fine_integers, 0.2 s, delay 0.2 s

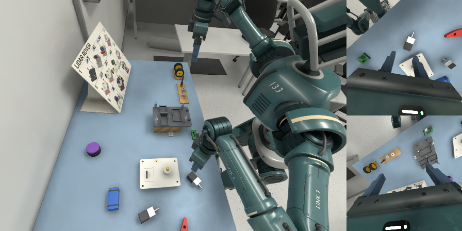R 402 -110 333, 0 0 -100, 0 100 0, 110. L 316 263 115, 0 0 -100, 52 85 0, 46. Base. Camera 436 550 675, 0 -66 -75, -98 -14 12
40192,-11031,33324,22,31412,17,11000,31569,26269,11489,-8530,-30221,-46,4585,0,0,0

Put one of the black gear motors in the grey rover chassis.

40193,-11036,33314,23,31412,5,11000,31553,28419,5934,-10354,-29642,11,4585,4,1,0
